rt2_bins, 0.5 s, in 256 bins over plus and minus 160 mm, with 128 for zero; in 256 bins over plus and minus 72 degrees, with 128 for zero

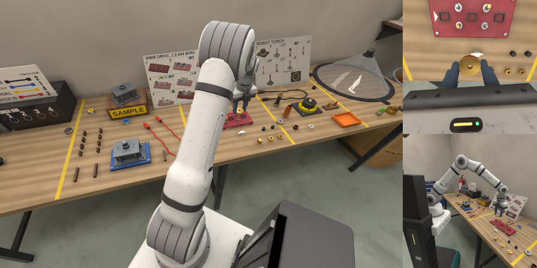R 87 -592 160, -1 -1 -100, -68 -74 1, 41. Base. Head -64 48. Camera -42 79 720, 30 -60 -75, -90 -44 0

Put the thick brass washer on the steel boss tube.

0 200 196 128 128 128 128 183 128 128 128 128 128
